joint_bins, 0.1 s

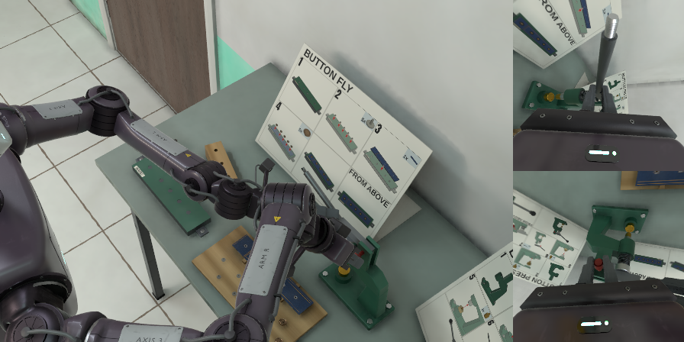R joints 107 39 -107 92 -72 -22 125, 646 -238 207, 55 -20 -81, -16 93 -34, 16. L joints 63 17 -82 88 5 -41 -38, 659 -135 215, 84 -48 -25, 7 -37 93, 11. Torso joints 712. Base. Camera 165 -725 1388, 28 52 -80, 88 -47 0

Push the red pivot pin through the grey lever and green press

128 127 128 125 129 128 127 1 128 128 128 128 128 128 128 1 128 128 128 128
